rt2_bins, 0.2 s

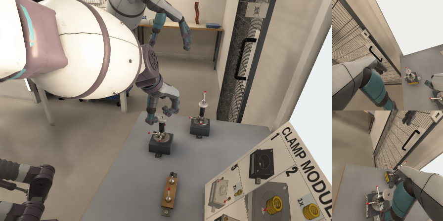R 716 -159 126, -2 0 -100, 87 50 -2, 27, tips 24 26 133, 25 91 135, 8 54 93. L 774 14 334, 0 0 -100, -100 0 0, 119, tips 21 14 152, 30 -130 154, 6 -130 154. Base. Camera 582 -694 496, 22 83 -52, 97 -24 3

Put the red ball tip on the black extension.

0 128 129 136 127 126 128 194 128 126 128 129 129 128 128 128 128 128 128 128 128 128 128 0 128 128 128 128 128 128 128 128 128 128 128 128
